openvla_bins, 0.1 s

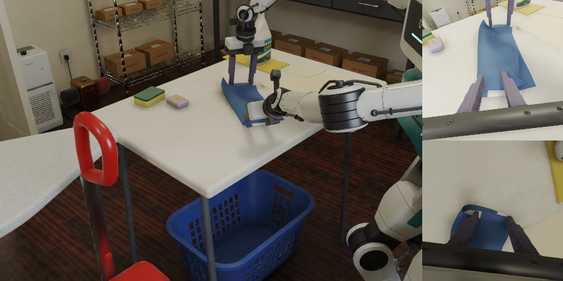R 108 -215 1651, -4 81 59, 95 -15 27, 64. L 134 -76 1409, -21 8 97, 96 -16 22, 40. Camera 687, -3 -86 -51

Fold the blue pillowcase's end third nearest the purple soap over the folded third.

128 128 129 128 128 128 145 128 128 128 128 128 128 80
